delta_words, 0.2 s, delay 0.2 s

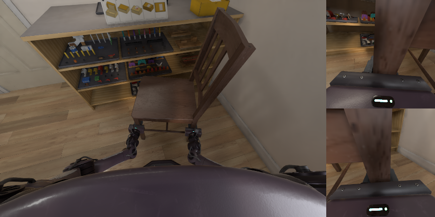R 229 766 390, 14 24 96, 99 -8 -13, 34. L -190 779 424, 7 24 97, 100 0 -7, 32. Base. Head -3 56. Camera 1084, 0 83 56, 100 0 0

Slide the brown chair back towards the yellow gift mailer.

R left 3 up 1 tipaway 0 close 32 L left 3 near 1 tipaway 0 close 32 B502487502
